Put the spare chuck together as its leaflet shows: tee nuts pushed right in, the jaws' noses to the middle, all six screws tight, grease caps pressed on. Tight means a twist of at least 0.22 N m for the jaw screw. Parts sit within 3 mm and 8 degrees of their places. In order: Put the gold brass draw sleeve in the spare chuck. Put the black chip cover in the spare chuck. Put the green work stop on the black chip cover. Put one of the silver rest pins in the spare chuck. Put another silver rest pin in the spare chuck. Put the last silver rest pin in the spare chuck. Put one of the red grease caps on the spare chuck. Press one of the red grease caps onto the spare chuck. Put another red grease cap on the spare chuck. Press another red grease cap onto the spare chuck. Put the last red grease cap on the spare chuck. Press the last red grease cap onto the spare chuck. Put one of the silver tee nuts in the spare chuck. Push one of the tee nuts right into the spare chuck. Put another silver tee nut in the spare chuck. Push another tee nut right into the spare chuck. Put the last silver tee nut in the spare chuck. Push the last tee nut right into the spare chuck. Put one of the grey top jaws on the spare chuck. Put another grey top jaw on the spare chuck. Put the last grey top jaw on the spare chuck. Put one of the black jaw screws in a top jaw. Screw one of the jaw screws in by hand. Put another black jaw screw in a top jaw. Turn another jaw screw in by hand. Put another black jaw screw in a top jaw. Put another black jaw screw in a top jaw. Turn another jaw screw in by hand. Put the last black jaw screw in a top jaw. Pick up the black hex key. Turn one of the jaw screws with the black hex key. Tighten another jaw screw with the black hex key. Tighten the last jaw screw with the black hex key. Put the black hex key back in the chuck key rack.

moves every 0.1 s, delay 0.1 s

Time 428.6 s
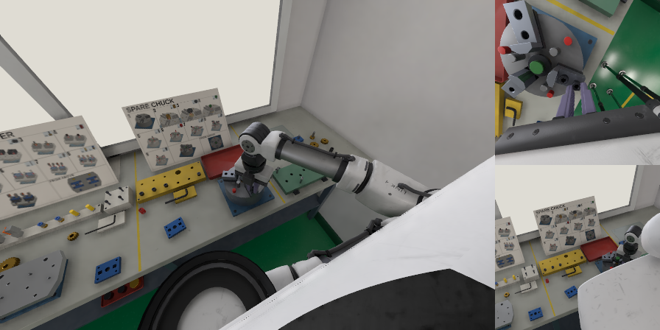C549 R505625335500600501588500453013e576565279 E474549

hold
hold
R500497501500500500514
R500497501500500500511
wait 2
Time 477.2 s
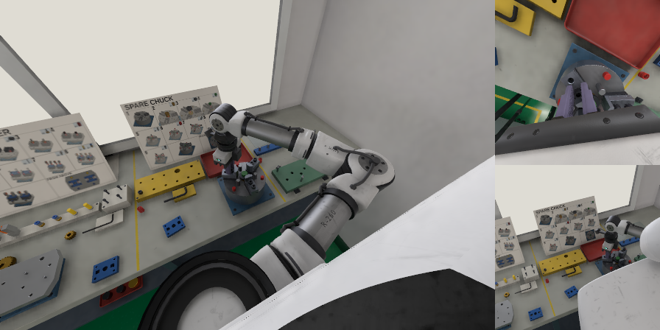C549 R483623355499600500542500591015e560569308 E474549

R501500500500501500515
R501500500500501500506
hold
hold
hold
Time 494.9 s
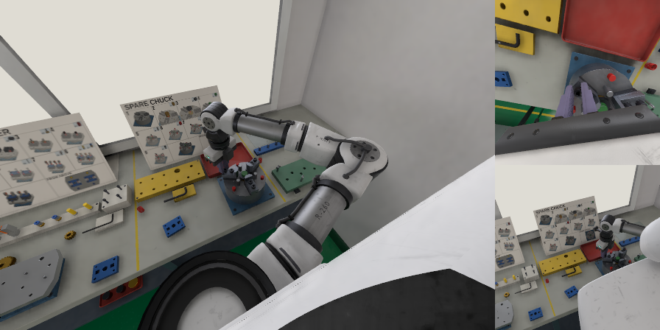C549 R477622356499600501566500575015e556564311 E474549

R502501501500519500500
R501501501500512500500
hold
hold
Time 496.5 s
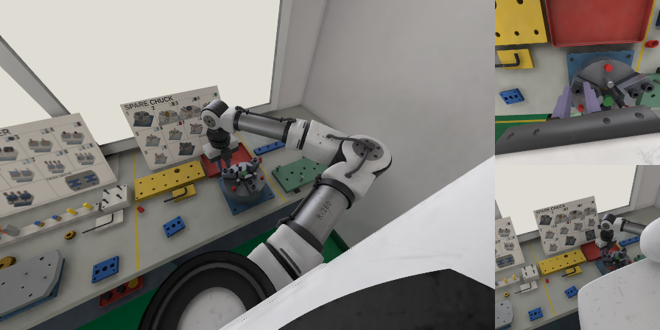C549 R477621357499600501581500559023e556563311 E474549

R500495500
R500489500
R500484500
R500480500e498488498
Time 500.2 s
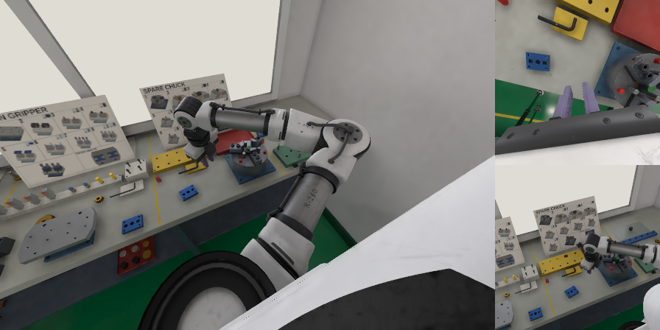C549 R460616359500598518548484586020e546559320 E474549

R480507504506486499500
R479507504506485499500
R479508503506485499503
R480508503506485498500
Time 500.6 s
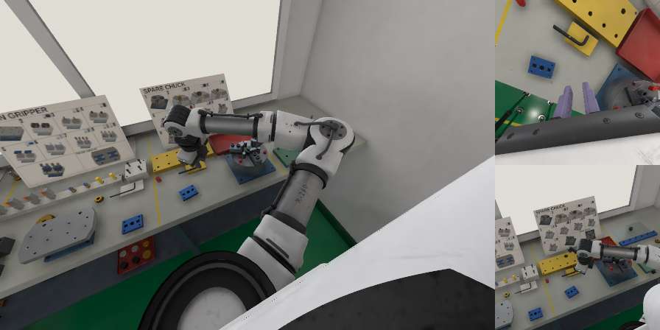C549 R452619361497597526529476593020e541560323 E474549

R480507503507486498500e488499507
R479506503507486499500
R480507503506485499494
R480507504506485499500
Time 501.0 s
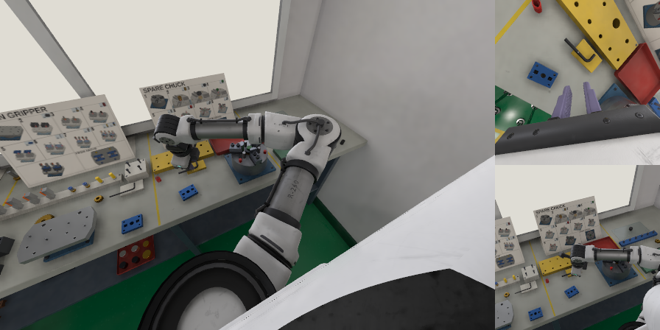C549 R443622362493594534508467594023e536560327 E474549

R480507504506485499493
R480508503506486498500
R481508503506486498500e489501506
R483510504506486499500
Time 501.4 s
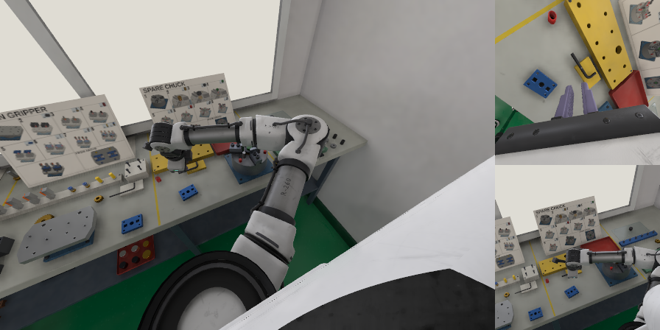C549 R434626364487591540485458590016e531562329 E474549

R485512505505486499500
R487517506504488499500
R488521507504491499500
R491524509504492500500e494511504
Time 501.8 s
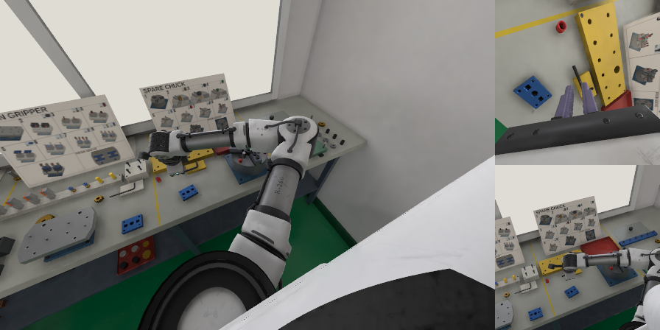C549 R429631366481588543470453583016e528566331 E474549

R494524510503493500500
R497518507502495500500
R498511504501497500500
R499505502501498500500
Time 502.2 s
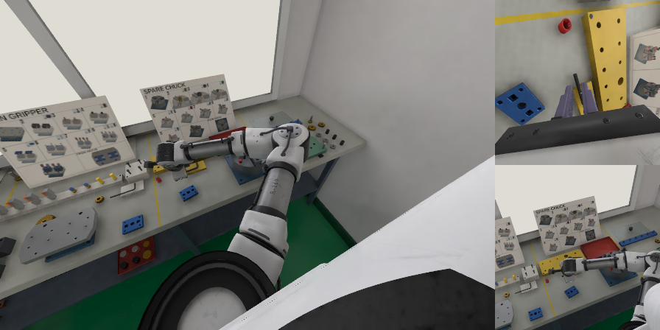C549 R426641369478587544463451579016e527571332 E474549

hold
hold
R500499500
hold
hold
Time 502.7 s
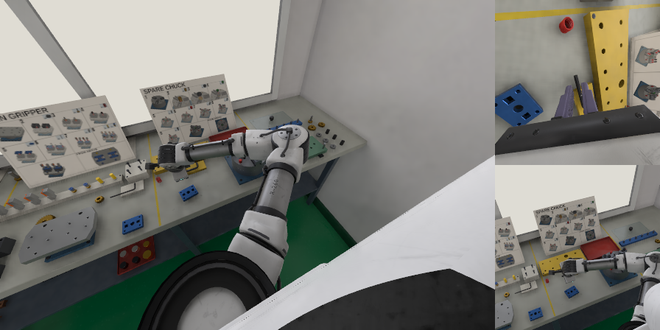C549 R426642369477587544462450578016e527571332 E474549

hold
R500499501
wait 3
R499505502500500500497
R499510504500501499500
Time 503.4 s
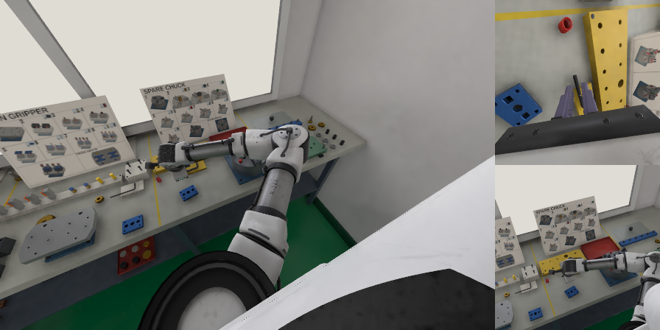C549 R426641370477587545462450578016e527571332 E474549

R498512504500501499507
R498510504500500500500
R498508504
R498507504
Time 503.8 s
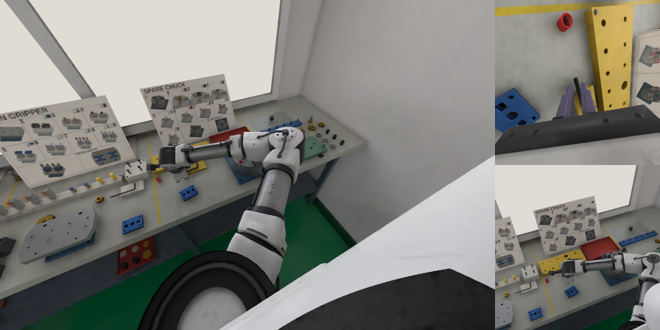C549 R425646371478587545462450578013e525574333 E474549

R498505503
R499504502
hold
hold
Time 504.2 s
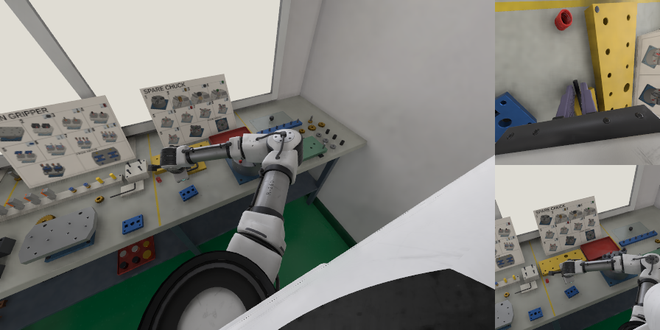C549 R425648373478587544462450578013e525575333 E474549

hold
R500500500500500500487
hold
hold
hold
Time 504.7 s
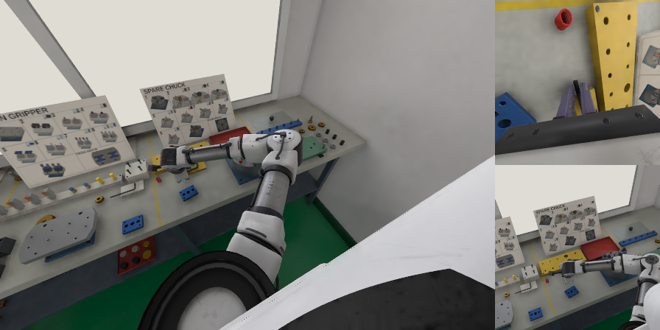C549 R425648373478587545462450578007e525575333 E474549

hold
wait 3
R500498500
R500495500
R500492499
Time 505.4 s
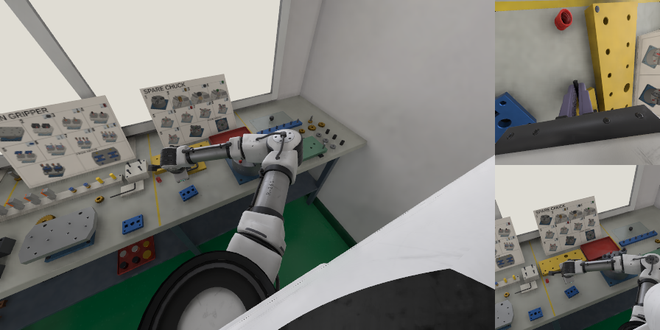C549 R425647373478587544462450578007e525575333 E474549

R501489499
R501485499e501488499
R501481499
R500478499
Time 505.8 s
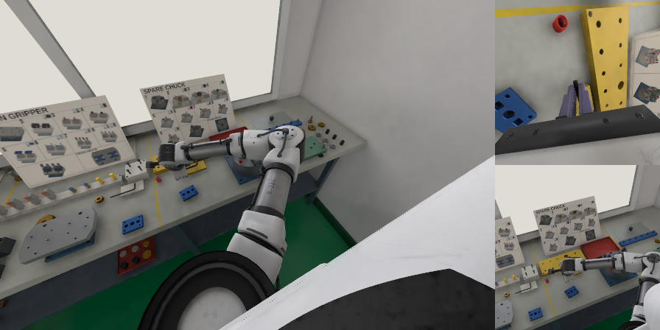C549 R425640372478587545462450578007e526571333 E474549

R500479499
R500488499
R500496500
hold
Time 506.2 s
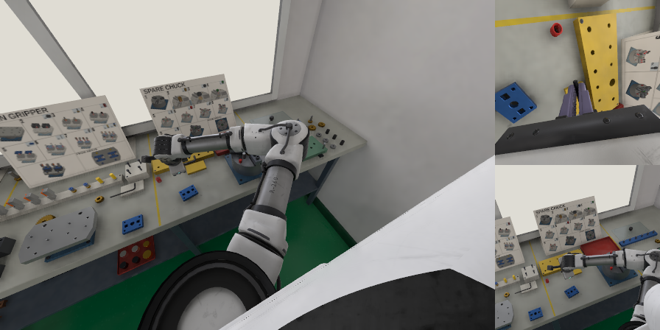C549 R425635372478587544462450578007e526568332 E474549

hold
R505494499499503502500
R510486498498506505500
R515478497496508508500
R518473495495510510500e526494486
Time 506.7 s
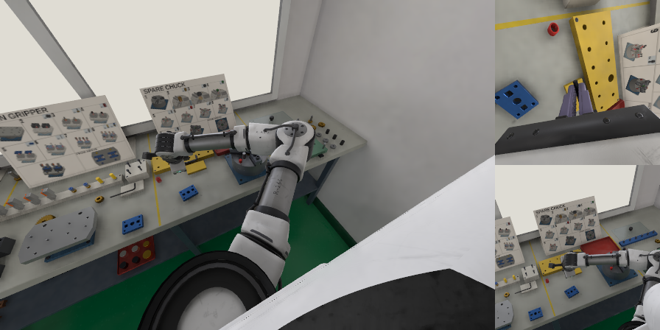C549 R429630371476587544471451582007e532567330 E474549

R520471495494512511500
R521470495494512511500
R522472496494512511500
R522474497494512511500
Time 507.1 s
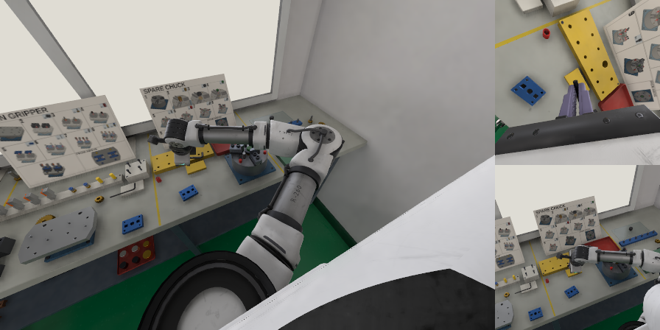C549 R437617369469586541494455589007e544566323 E474549

R520480499494513511500e523502482
R517485499495513511500
R515489500495512511500
R514490500494512511500
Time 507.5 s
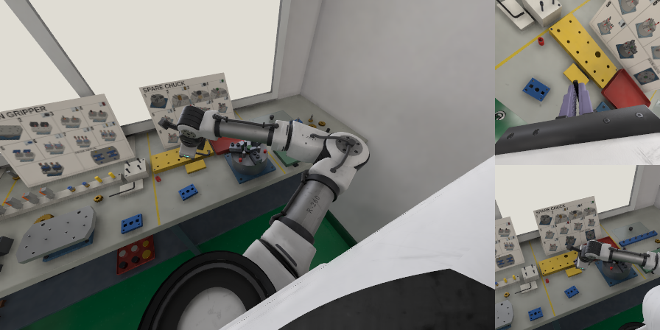C549 R445609368463583541517463591007e553567315 E474549

R515491500494512511500
R516491500494512511500
R516491500494512511500
R516492501494512510500e514508484
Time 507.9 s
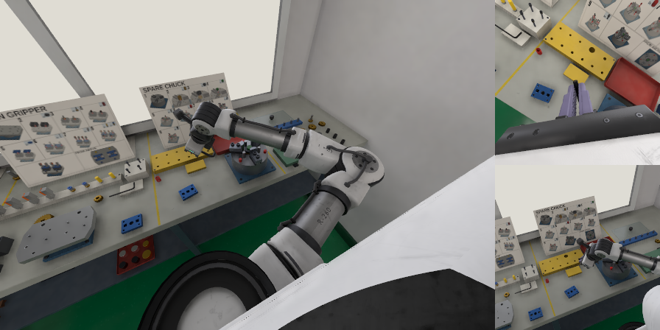C549 R452605369457580541539475589007e559572309 E474549

R516492501495512510500
R516492501495513511500
R516491501494513511500
R516493501494512511500
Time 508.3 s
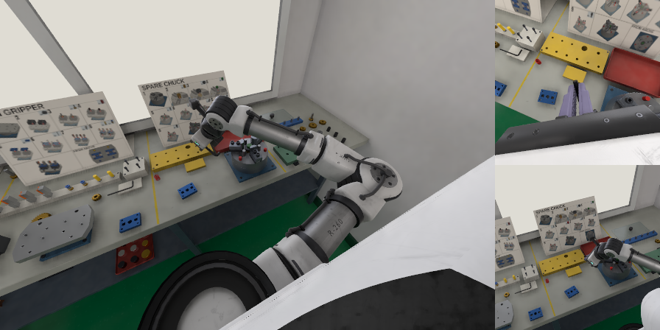C549 R458599369452576543557490581007e565573302 E474549

R516492502494512511500
R516492501495512511500
R516492501495512511500e510508483
R516492501494512511500
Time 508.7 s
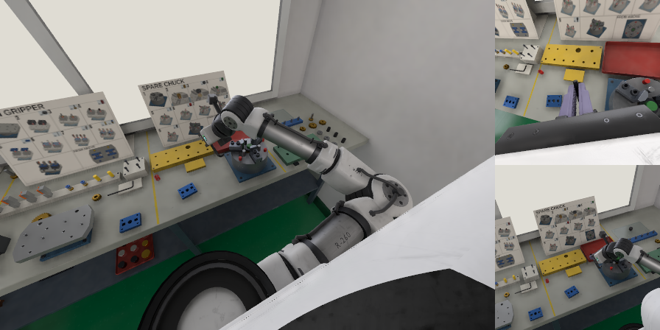C549 R466597370447571547572509568007e569580295 E474549

R516492501494512511500
R516493501494512511500
R516493502495512511500
R517494503495513511500
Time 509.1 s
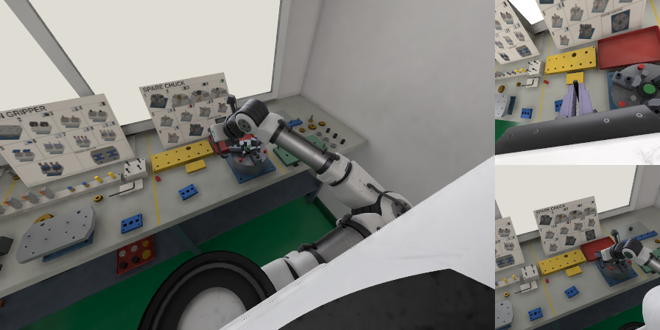C549 R472594370445567550580524555007e572585289 E474549

R517494503494513511500
R517495503494512511500
R518496504494512511500e505508484
R519497505495512511500
